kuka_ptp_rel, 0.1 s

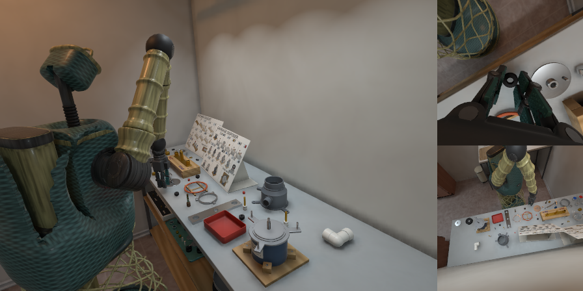R joints 146 -3 31 138 -52 -18 -23, 445 -12 51, 0 0 -100, 98 20 0, 27. Torso joints 530. Base. Camera -473 -921 667, 82 48 -32, 49 -87 -7

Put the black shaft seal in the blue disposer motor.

PTP_REL {A1 0.15, A2 0.25, A3 0.10, A4 0.06, A5 0.11, A6 -0.24, A7 -0.14}
GRIP(15.9)
